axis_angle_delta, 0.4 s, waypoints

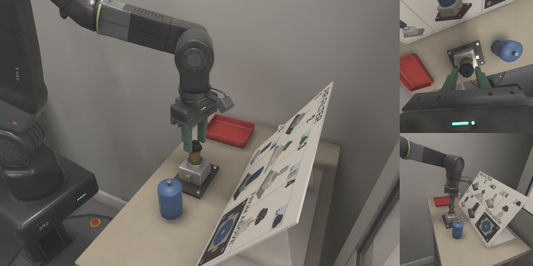R 499 208 1003, 0 0 -100, -11 -99 0, 40. Camera 815 -247 1443, -44 67 -60, 83 55 0

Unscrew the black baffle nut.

position: 0.0 0.0 0.1; rotation: 0.00 0.00 -1.00 55.3
